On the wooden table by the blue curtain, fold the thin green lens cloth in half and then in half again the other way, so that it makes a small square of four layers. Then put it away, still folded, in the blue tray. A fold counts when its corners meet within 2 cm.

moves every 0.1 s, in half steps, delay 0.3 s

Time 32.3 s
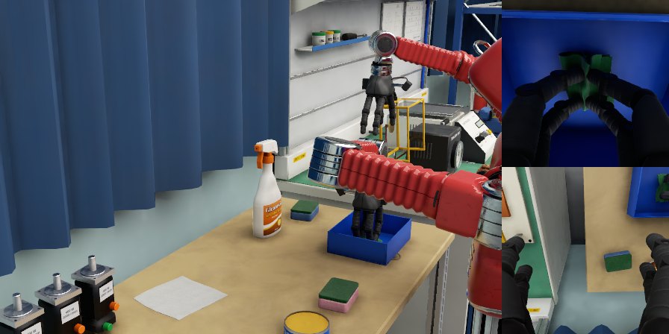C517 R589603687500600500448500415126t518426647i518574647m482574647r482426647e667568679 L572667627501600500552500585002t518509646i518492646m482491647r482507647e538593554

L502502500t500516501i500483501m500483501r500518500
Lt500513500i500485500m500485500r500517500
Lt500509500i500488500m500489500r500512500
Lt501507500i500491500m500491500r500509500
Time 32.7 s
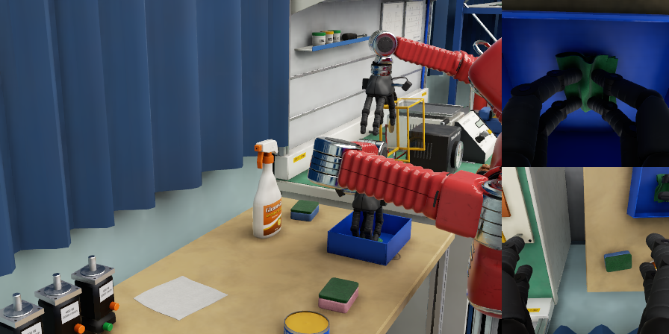C517 R589603687500600500448500415126t518426647i518574647m482574647r482426647e667568679 L572668627501600500552500585015t518516646i518486646m482486646r482513646e538593554

Lt500504501i500497501m500497501r500504501
Lt500497500i500507499m500508499r500494499
Lt500495500i500509499m500510499r500491499
Lm500509499
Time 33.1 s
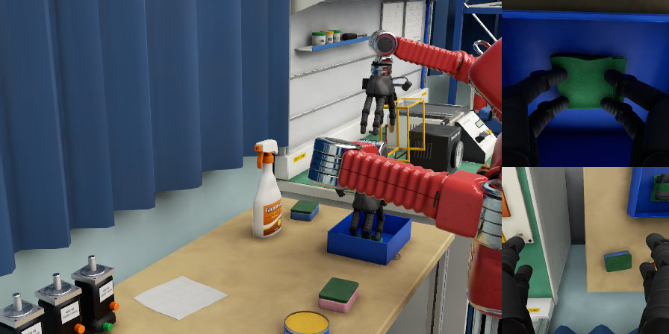C517 R589603687500600500448500415126t518426647i518574647m482574647r482426647e667568679 L572668627501600500552500585040t518528645i518472646m482472646r482528646e539593554

Lt500497500
Lt500497500i500504500m500504500r500496500
Li500502500m500502500r500498500
Lm500500501r500500501
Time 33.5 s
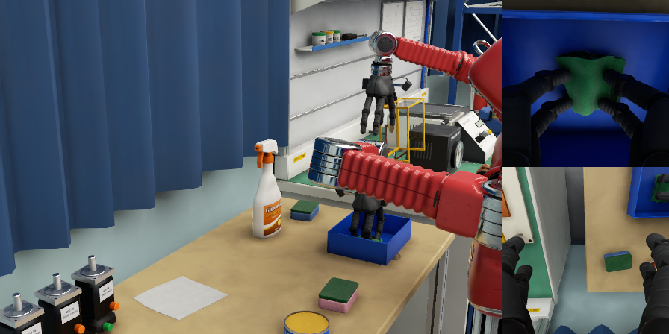C517 R589603687500600500448500415126t518426647i518574647m482574647r482426647e667568679 L572668627501600500552500585031t518525646i518478645m482479645r482522645e539593554

Li500499501
L500498498t500500501
L500490498m500499500r500501501
L502480498
L502468500
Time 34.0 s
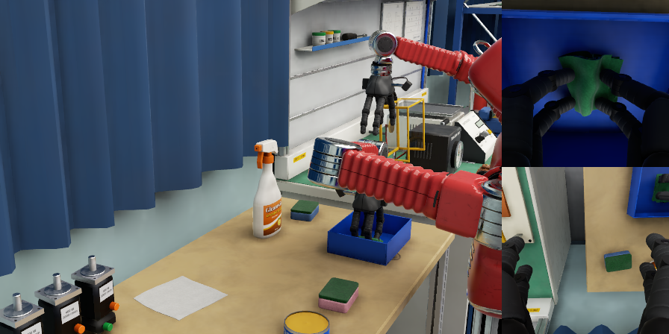C517 R589603687500600500448500415126t518426647i518574647m482574647r482426647e667568679 L572668627501600500552500585026t518522646i518481645m482481646r482520645e539593554

L500458500t500501500i500497500m500496500r500503500
L500458500t500503500i500495500m500495500r500505500
L502466500
L502478498
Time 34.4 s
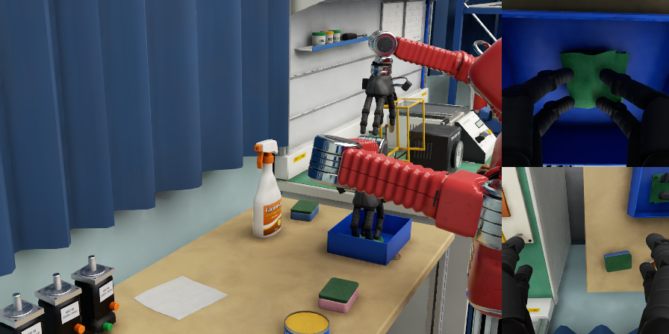C517 R589603687500600500448500415126t518426647i518574647m482574647r482426647e667568679 L572664627500600500552500585027t518522646i518480646m482480646r482521646e538591554

hold
hold
hold
L497508490t500498500i500502500m500502500r500497500
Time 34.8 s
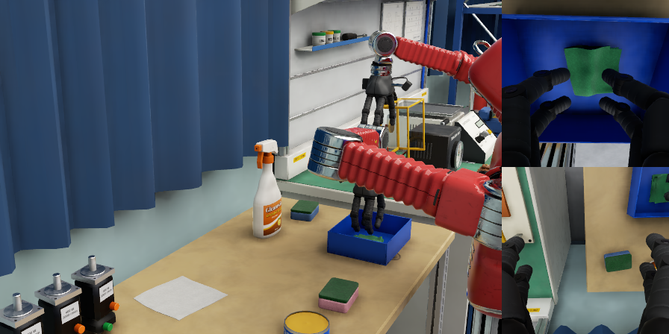C517 R589603687500600500448500415126t518426647i518574647m482574647r482426647e667568679 L572658627500600500552500585034t518525646i518475646m482475646r482525646e538588553

L491518481t500497499i500504499m500504499r500495499
L491526481t500499500i500500501m500500501r500499500
L494528487t500499500i500501500m500501500r500499500
L499526494t500496499i500505499m500505499r500495499
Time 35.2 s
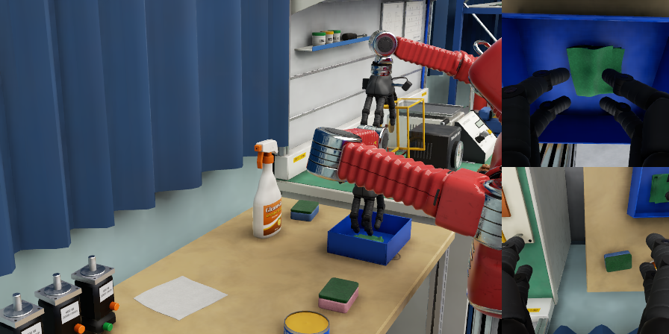C517 R589603687500600500448500415126t518426647i518574647m482574647r482426647e667568679 L572659626500600500552500585033t518524646i518476646m482476646r482525646e538588552

L502520498t500499500i500502500m500502500r500499500
L502518498i500500501m500500501r500501501
L500514498t500502501
hold
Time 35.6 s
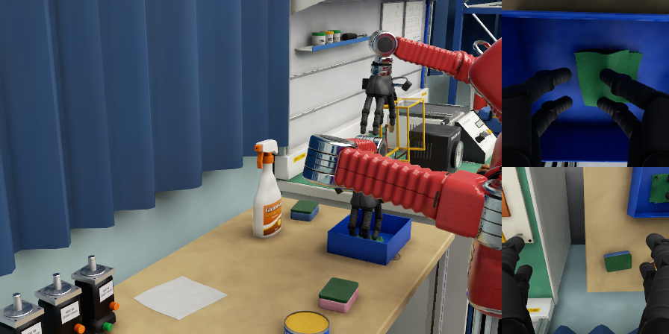C517 R589603687500600500448500415126t518426647i518574647m482574647r482426647e667568679 L570665624501600500552500585027t518521646i518479646m482479646r482521646e536591550

L502500500m500499500r500501500
hold
hold
L502486500
L502472500e502478500
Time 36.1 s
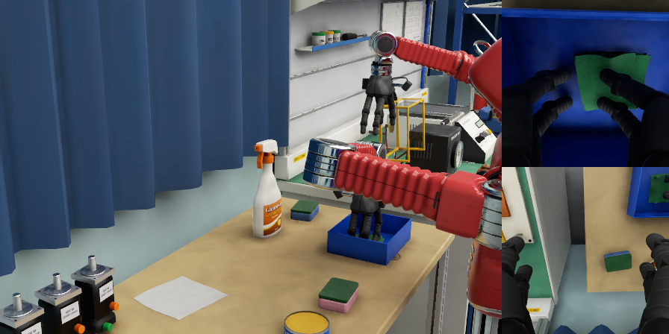C517 R589603687500600500448500415126t518426647i518574647m482574647r482426647e667568679 L570668623501600500552500585029t518522646i518477647m482477647r482522646e536593551

L502452500
L502432500t500502500i500498500m500499500r500502500
L504412499t500505500i500495500m500495500r500505500
L506402501t500508500i500492500m500492500r500508500
